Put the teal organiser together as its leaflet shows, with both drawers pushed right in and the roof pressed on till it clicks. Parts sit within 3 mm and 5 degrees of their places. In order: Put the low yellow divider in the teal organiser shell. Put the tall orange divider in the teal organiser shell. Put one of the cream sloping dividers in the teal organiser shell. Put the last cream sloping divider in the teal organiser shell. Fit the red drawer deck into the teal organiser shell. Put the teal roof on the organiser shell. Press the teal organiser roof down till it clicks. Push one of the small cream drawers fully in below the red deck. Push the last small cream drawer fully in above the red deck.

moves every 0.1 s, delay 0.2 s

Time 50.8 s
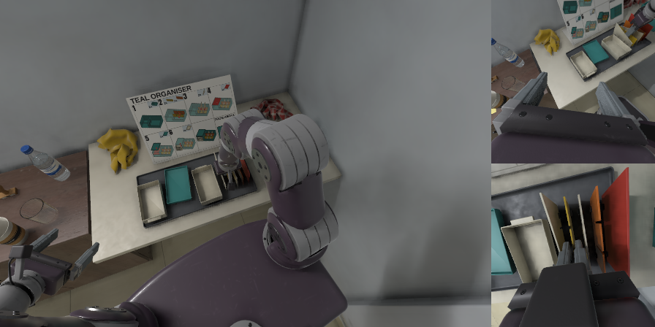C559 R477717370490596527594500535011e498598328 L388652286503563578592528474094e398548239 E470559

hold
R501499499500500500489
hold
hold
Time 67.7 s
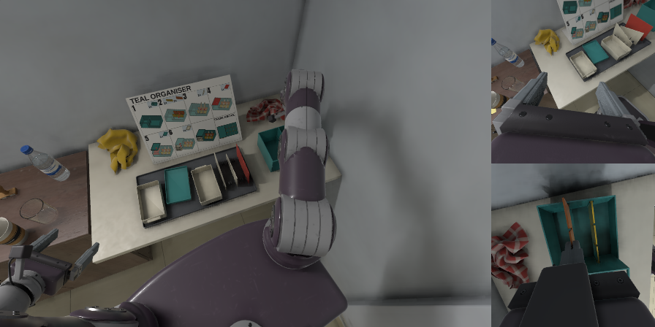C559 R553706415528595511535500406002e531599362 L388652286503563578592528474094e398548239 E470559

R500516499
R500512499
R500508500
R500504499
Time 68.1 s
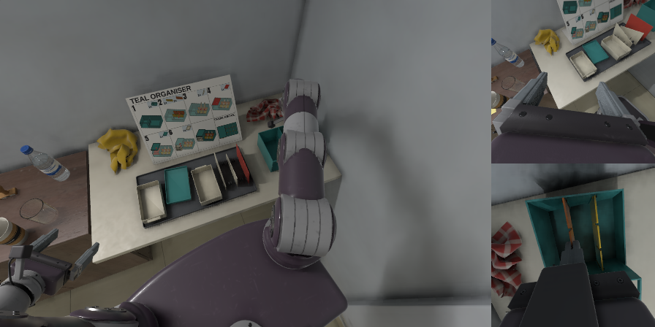C559 R553713415528595511535500406002e532606362 L388652286503563578592528474094e398548239 E470559

hold
hold
hold
R500499499
hold
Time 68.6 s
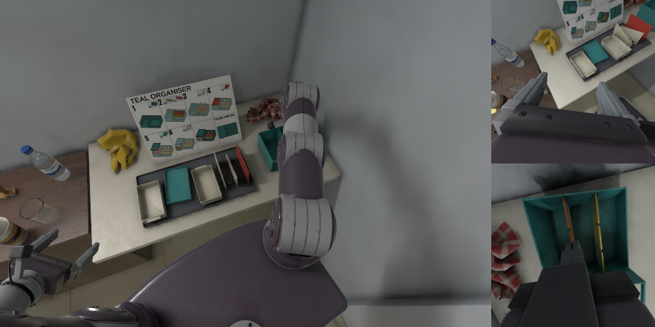C559 R553714415528595511535500406002e532607362 L388652286503563578592528474094e398548239 E470559

hold
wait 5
R500499499500500500515
R500499499500500500508
hold
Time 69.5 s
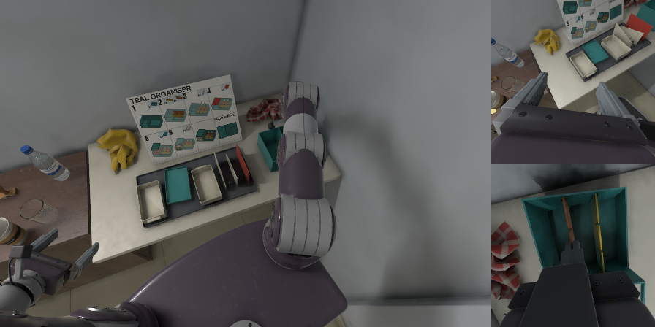C559 R553714415528595511535500406002e532607362 L388652286503563578592528474094e398548239 E470559

hold
R500496499
R497488498
R493479496
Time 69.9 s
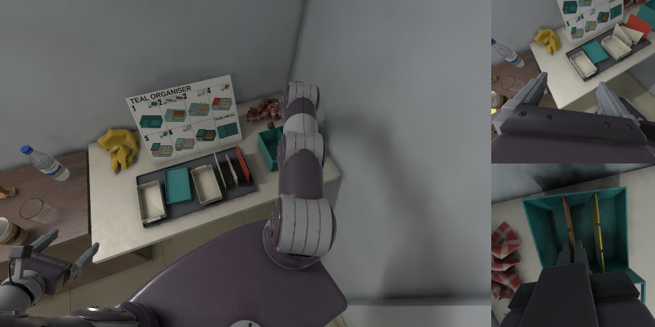C559 R553714415528595511535500406010e532606362 L388652286503563578592528474094e398548239 E470559

R487469493500498500500
R482465490499495501500
R475474485498490502500
R470488481497485502500
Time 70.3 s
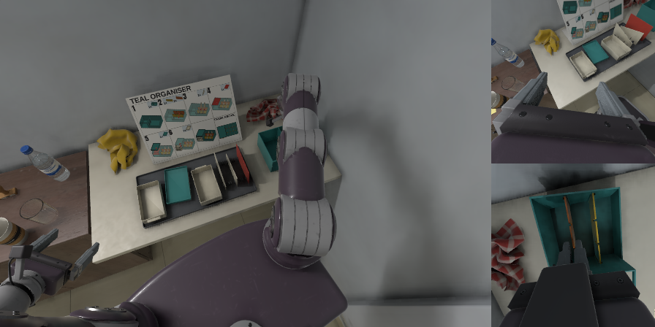C559 R549704413528595512538501407010e529593361 L388652286503563578592528474094e398548238 E470559

R468495480497482502500
R468496479497481502500
R468497479497481502500
R468498479497481502500
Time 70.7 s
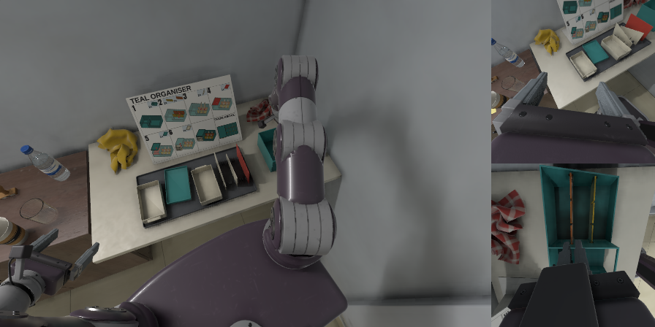C559 R537699406523596515557499418010e523584359 L388652286503563578592528474094e398548239 E470559

R468499479498481502500
R468499478498481502500
R467499478499482502500
R467500478499481502500
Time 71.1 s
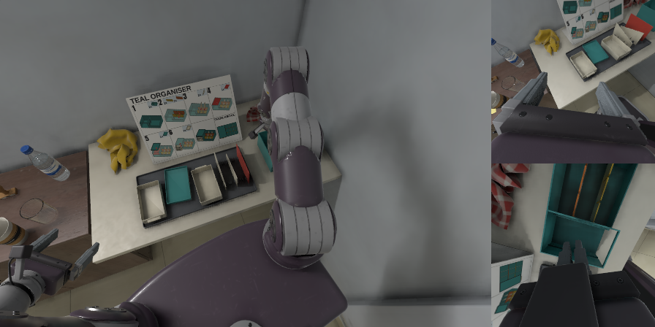C559 R523698398516597517577498436010e516579357 L388652286503563578592528474094e398548239 E470559

R468500478499481501500
R468501478500481501500
R468501479501481501500
R468501479501481501500
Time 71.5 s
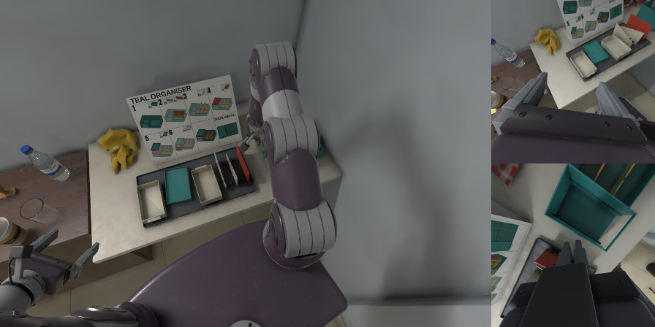C559 R510698390510598520591499460010e508576353 L388652286503563578592528474094e398548239 E470559

R468501479501481501500
R469501479501481501500
R469502479501481501500
R469502480502482500500
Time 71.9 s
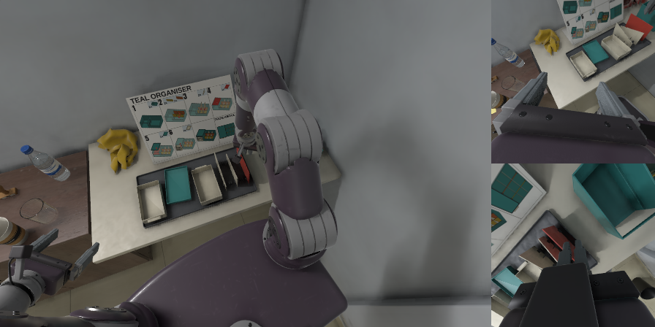C559 R496699382503597524599500486010e501577345 L388652286503563578592528474094e398548239 E470559

R468502480502482500500
R469503480502482500500
R471503482503483501500
R474503484503485501500
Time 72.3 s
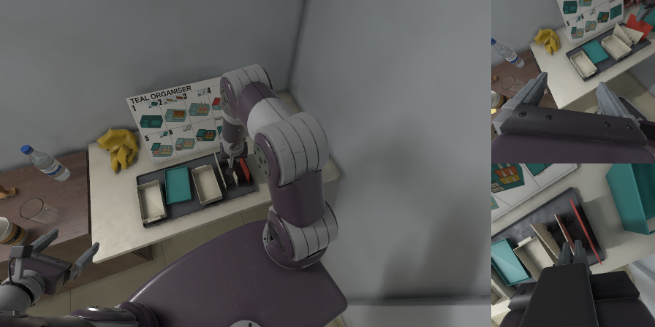C559 R483700373496596526599500513010e495579335 L388652286503563578592528474094e398548239 E470559

R480502488502488500500
R487502491501491500500
R494500496
hold
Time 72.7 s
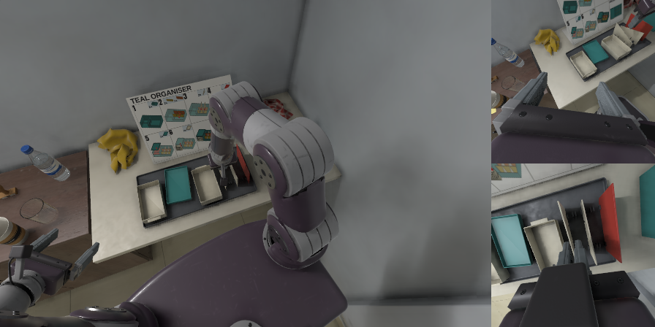C559 R473701367491596528594499533010e492582329 L388652286503563578593528474094e398548239 E470559

R501499500
hold
hold
hold
R502499500
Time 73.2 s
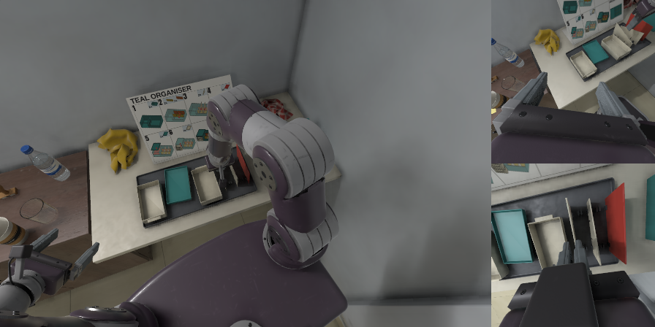C559 R472701367490595528594499535010e492582328 L388652286503563578593528474094e398548239 E470559

hold
hold
R501501500
R500510502
R499519505
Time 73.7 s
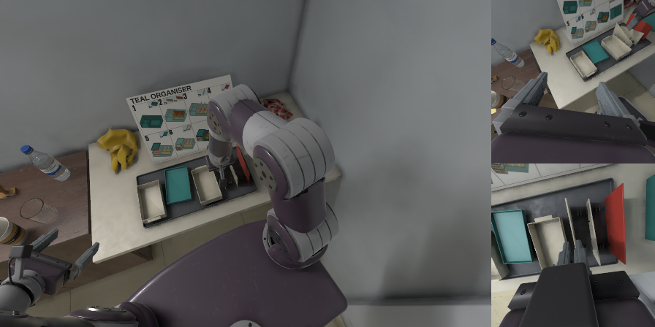C559 R472702367490595528594499535010e493582329 L388652286503563578593528474094e398548239 E470559

R499523506
R498523506500499501500
R498521506
R499517505
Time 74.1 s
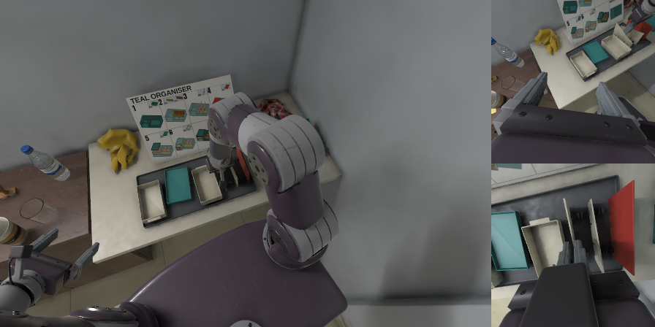C559 R471711369490596528593500535010e492591331 L388652286503563578593528474094e398548239 E470559

R500510503
hold
hold
R501499499501500500490
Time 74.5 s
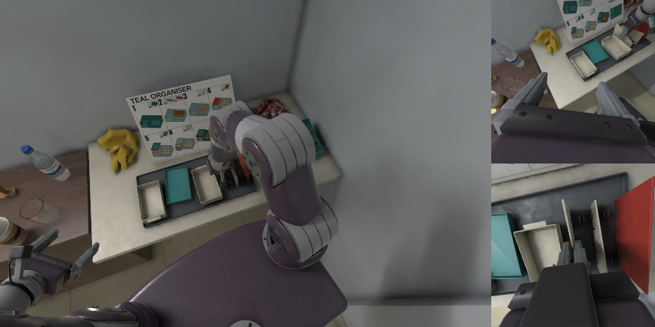C559 R470716371489596528593500536010e491596332 L388652286503563578593528474094e398548239 E470559

hold
hold
hold
hold
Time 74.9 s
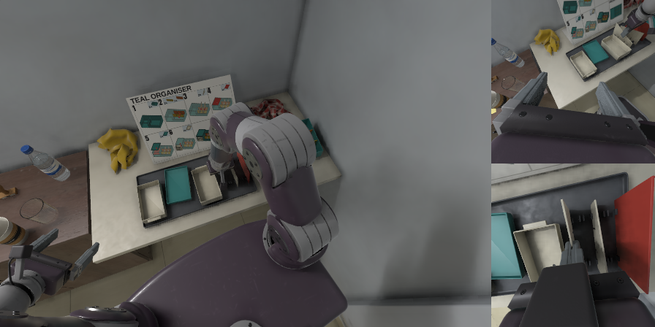C559 R470716371490595528593500536002e491596332 L388652286503563578593528474094e398548239 E470559

hold
R501489500
R501478500
R501468500
R504464500
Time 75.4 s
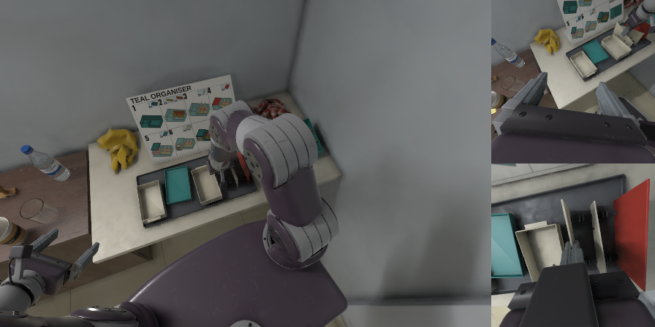C559 R470712371489595529593500536002e492592331 L388652286503563578593528474094e398548239 E470559

R516461505
R530462512500501500500
R540467517501501500500
R546472519502501499500
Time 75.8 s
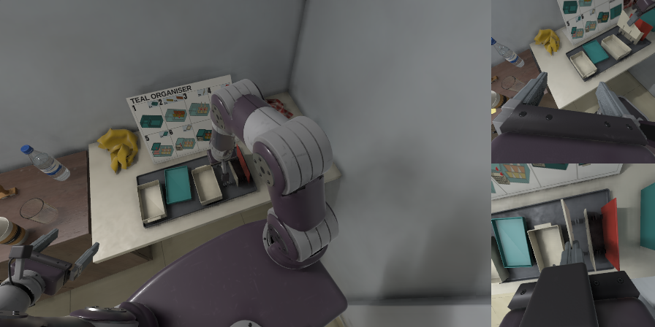C559 R476696374489595529593500536002e497577332 L388652286503563578593528474094e398548239 E470559

R550477520502500498500
R551481521502501496500
R552485522502501495500
R553488522502501495500
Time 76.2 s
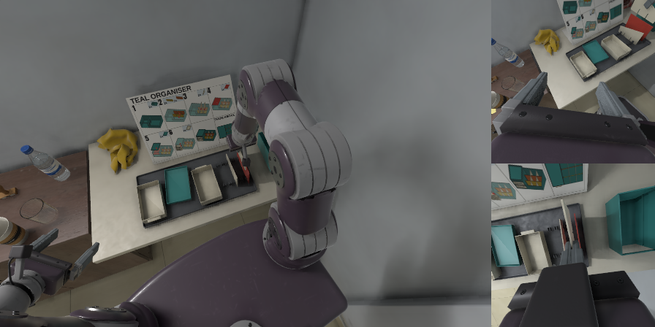C559 R495686382490594531594498535002e509569334 L388652286503563578592528474094e398548239 E470559

R554491522502501494500
R555493522501502494500
R554496522501502495500
R554498522500501495500
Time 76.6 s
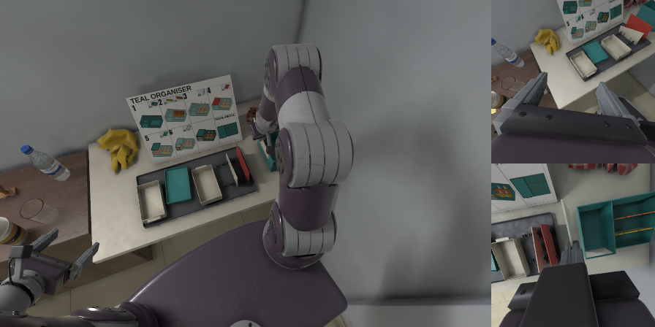C559 R517682392497594533594491534002e520565341 L388652286503563578592528474094e398548239 E470559

R554500522
R553504521499500500500
R551508521498500502500
R550511520498500504500
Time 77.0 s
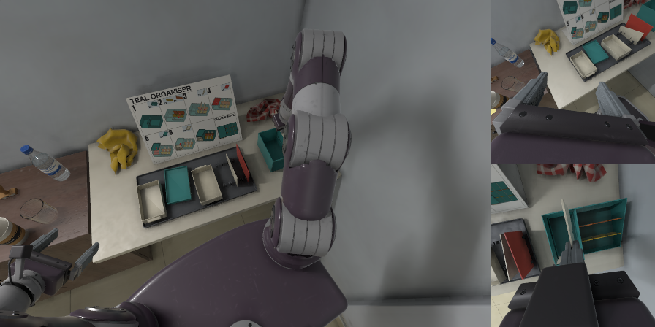C559 R538683401500595532593488534002e534567349 L388652286503563578592528474094e398548239 E470559

R546514518498500505500
R540515516499499506500
R530513513499499505500
R521509509500499503500
